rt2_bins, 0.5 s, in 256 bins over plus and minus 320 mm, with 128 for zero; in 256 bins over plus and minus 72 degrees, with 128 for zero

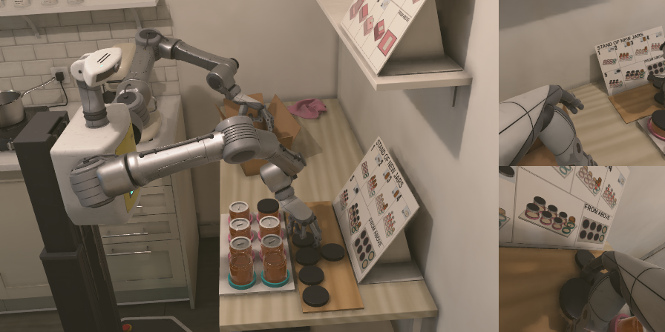R 648 -13 26, 0 0 -100, 71 -71 0, 86, tips 10 0 134, 26 102 135, 6 102 136, -11 43 71. L 500 361 228, 5 -34 -94, -99 -13 0, 94, tips 10 4 134, 26 -106 136, 7 -106 135, -11 -43 71. Base. Camera 539 -1391 1101, -3 86 -50, 100 1 -5

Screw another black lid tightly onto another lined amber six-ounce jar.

0 128 128 128 128 128 128 76 128 131 128 128 125 128 128 125 128 128 128 128 128 128 128 128 128 128 24 128 128 128 128 128 128 128 128 128 128 128 128 128 128 128
